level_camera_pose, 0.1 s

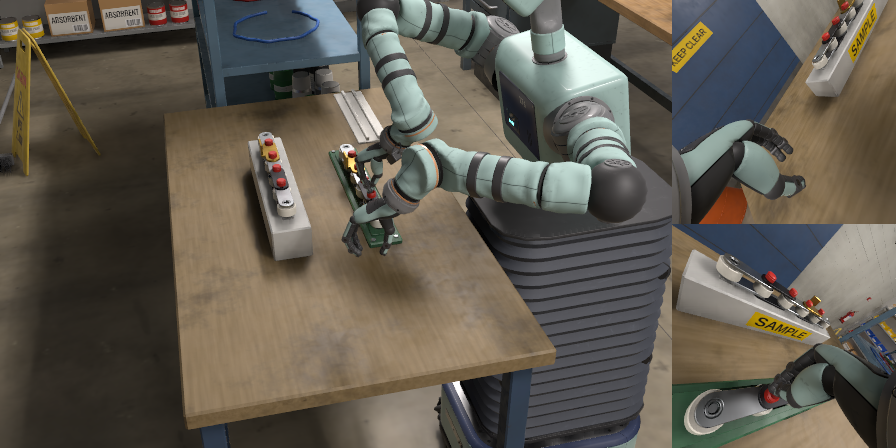R 36 862 1513, -1 100 -1, -83 0 56, 0, tips 13 39 103, 19 37 103, 5 40 102. L 27 804 1194, 0 100 0, 99 0 -15, 30, tips 13 -18 104, 20 -60 106, 5 -61 105. Base. Camera 936, -2 53 85, 100 4 0
R509716628499600499417500556000t500500500i500500500m500500500 L507701549500600500599500485030t500500500i500500500m500500500 B500500500

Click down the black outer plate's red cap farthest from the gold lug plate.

R509717629500600500418500557000t504527483i496490494m498489494 L506701549500600500599500485030m500501500
